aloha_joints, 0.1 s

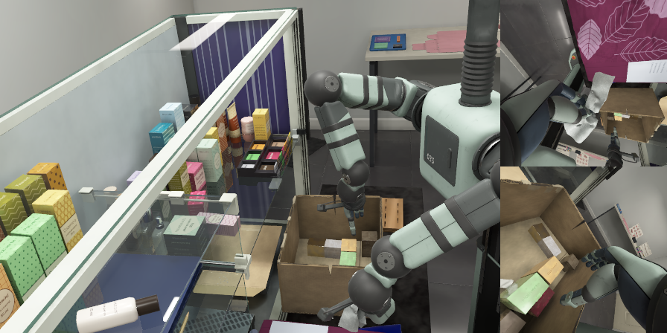R joints 115 -4 33 128 53 -21 131, 270 -198 229, -9 2 -100, -37 -93 1, 71, tips 13 -3 105, 18 81 106, 3 81 106, -11 82 102. L joints 136 45 14 103 23 -59 85, 416 226 359, 4 -93 -36, 56 -28 78, 0, tips 10 -36 104, 19 -41 105, 3 -42 107, -10 -38 102. Torso joints 824. Base. Camera 702 966 1093, -11 -88 -46, -98 19 -11
[2.375, 0.786, 0.252, 1.798, 0.394, -1.028, 1.484, 0.00, 0.010, -0.036, 0.104, 0.019, -0.041, 0.105, 0.003, -0.042, 0.107, -0.010, -0.038, 0.102, 2.003, -0.071, 0.584, 2.234, 0.920, -0.371, 2.278, 0.88, 0.013, -0.003, 0.105, 0.018, 0.081, 0.106, 0.003, 0.081, 0.106, -0.011, 0.082, 0.102, 0.824, 0.000, 0.000, 0.000]

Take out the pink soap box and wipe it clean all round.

[2.370, 0.785, 0.254, 1.797, 0.392, -1.026, 1.486, 0.00, 0.017, -0.063, 0.088, 0.015, -0.024, 0.096, 0.004, -0.029, 0.099, -0.010, -0.038, 0.102, 1.858, -0.100, 0.620, 2.159, 0.944, -0.336, 2.313, 0.89, 0.013, -0.003, 0.104, 0.018, 0.081, 0.106, 0.003, 0.082, 0.106, -0.011, 0.082, 0.102, 0.825, 0.000, 0.000, 0.000]
